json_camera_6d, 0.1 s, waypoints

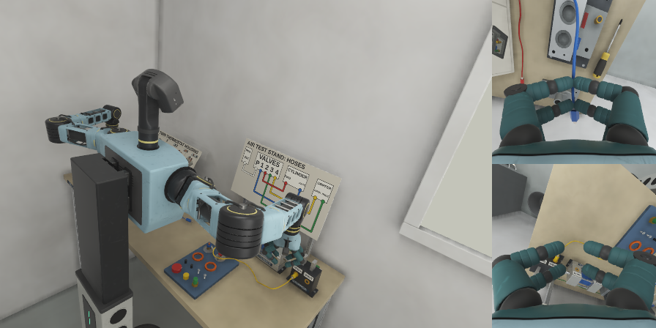R 114 325 913, -15 91 39, -97 -22 14, 22, tips 19 -19 109, 19 19 109, -19 19 109, -19 -19 109. L -707 -59 1482, -15 91 39, -42 30 -86, 0, tips 19 6 110, 19 -8 110, -19 -7 110, -19 7 110. Base. Camera 856, 15 -91 -39
{"right": {"position": [0.114, 0.325, 0.913], "rotation": [-0.214, 0.355, -0.910, -0.965, -0.219, 0.141], "gripper": 0.022, "thumb": [0.019, -0.019, 0.109], "index": [0.019, 0.019, 0.109], "middle": [-0.019, 0.019, 0.109], "ring": [-0.019, -0.019, 0.109]}, "left": {"position": [-0.707, -0.059, 1.482], "rotation": [0.892, 0.298, -0.339, -0.424, 0.295, -0.856], "gripper": 0.000, "thumb": [0.019, 0.006, 0.110], "index": [0.019, -0.008, 0.110], "middle": [-0.019, -0.007, 0.110], "ring": [-0.019, 0.007, 0.110]}, "base": [0.000, 0.000, 0.000]}

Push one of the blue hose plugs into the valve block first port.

{"right": {"position": [0.115, 0.325, 0.913], "rotation": [-0.214, 0.355, -0.910, -0.965, -0.220, 0.141], "gripper": 0.022, "thumb": [0.019, -0.020, 0.109], "index": [0.019, 0.020, 0.109], "middle": [-0.019, 0.019, 0.109], "ring": [-0.019, -0.019, 0.109]}, "left": {"position": [-0.678, -0.054, 1.482], "rotation": [0.890, 0.299, -0.343, -0.428, 0.293, -0.855], "gripper": 0.000, "thumb": [0.019, 0.001, 0.108], "index": [0.019, -0.003, 0.107], "middle": [-0.019, -0.002, 0.107], "ring": [-0.019, 0.002, 0.107]}, "base": [0.000, 0.000, 0.000]}
